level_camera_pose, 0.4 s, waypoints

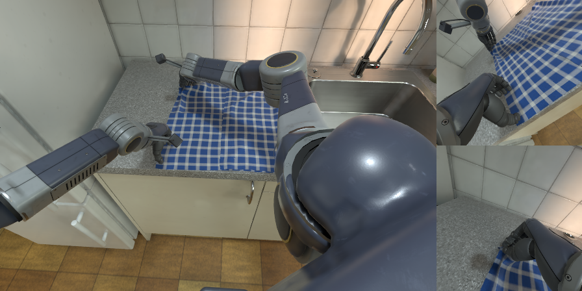R -141 526 752, -33 92 22, 12 -19 97, 0, tips 16 40 125, 23 50 126, 3 49 126, -12 47 122, -28 49 109. L -167 541 422, 0 100 3, -13 3 -99, 56, tips 15 -11 125, 21 -83 125, 4 -82 125, -13 -83 121, -28 -85 109. Camera 575, 0 77 63, 100 0 0
R465631438467592522512481597000t500500500i500500500m500500500r500500500l500500500 L458635355500600503487503401056t500500500i500500500m500500500r500500500l500500500

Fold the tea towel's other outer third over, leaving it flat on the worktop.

R464632437t501519493i497489496m501494497 L457637355500600503487503401056i500500501
